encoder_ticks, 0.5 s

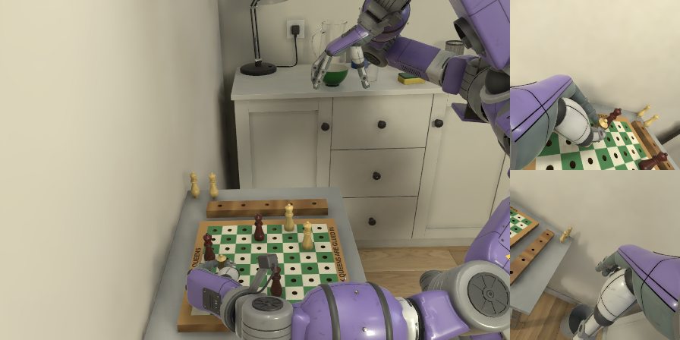R joints 132 49 -49 129 -97 115 -109, 437 -159 249, 0 0 -100, 100 0 0, 96, tips 15 -12 123, 21 106 124, 4 106 125, -13 107 122. L joints 85 48 -27 52 120 -66 1, 658 312 66, -1 -94 -35, -100 0 2, 1, tips 16 -34 125, 16 -57 125, 6 -44 66, -10 -42 58. Torso joints 255. Base. Camera 500 913 581, 13 -87 -47, -99 -12 -4
3546,2602,1496,3517,947,3358,812,96,15,-12,123,21,106,124,4,106,125,-13,107,122,3018,2593,1741,2644,3417,1292,2062,1,16,-34,125,16,-57,125,6,-44,66,-10,-42,58,255,0,0,2048

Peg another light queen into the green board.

3546,2602,1496,3517,947,3358,812,96,15,-12,123,21,106,124,4,106,125,-13,107,122,3018,2593,1741,2644,3417,1292,2061,5,16,-32,125,16,-60,125,6,-44,66,-10,-41,59,255,0,0,2048
